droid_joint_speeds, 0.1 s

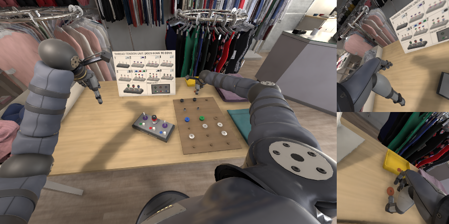R joints 72 60 -87 63 56 -47 54, 642 -561 9, 3 -2 -100, 81 -58 4, 22, tips 17 21 106, 17 73 107, 6 43 75, -10 40 66, -21 39 59. L joints 67 7 -38 92 24 -111 41, 609 47 238, 0 0 -100, -100 0 0, 96, tips 15 12 123, 21 -106 124, 4 -106 125, -13 -107 122, -28 -104 102. Torso joints 655. Base. Camera 120 -37 545, 59 -32 -74, -47 -88 0

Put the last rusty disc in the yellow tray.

[-0.06, -0.03, 0.00, -0.03, -0.04, 0.05, 0.05, 0.81, 0.000, 0.011, 0.000, 0.000, -0.010, 0.000, 0.000, 0.000, 0.000, 0.000, 0.000, 0.000, 0.000, 0.000, 0.000, 0.00, 0.00, 0.00, 0.00, 0.00, 0.00, 0.00, 0.00, 0.000, 0.000, 0.000, 0.000, 0.000, 0.000, 0.000, 0.000, 0.000, 0.000, 0.000, 0.000, 0.000, 0.000, 0.000, 0.000, 0.000, 0.000, 0.00]
